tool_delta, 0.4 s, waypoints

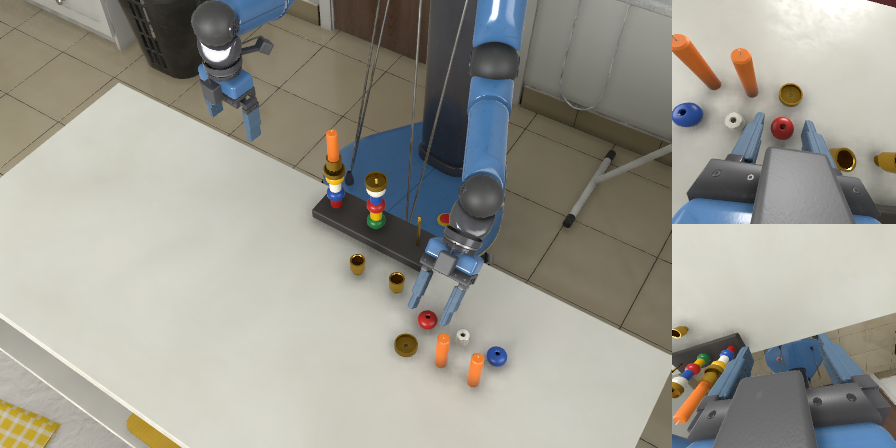R -235 1012 1066, 0 100 0, -74 0 67, 94. L 120 1179 740, -40 71 -58, -82 0 57, 54. Camera 1217, -3 78 62, 100 4 0

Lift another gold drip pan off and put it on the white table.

R500500500 L511530342
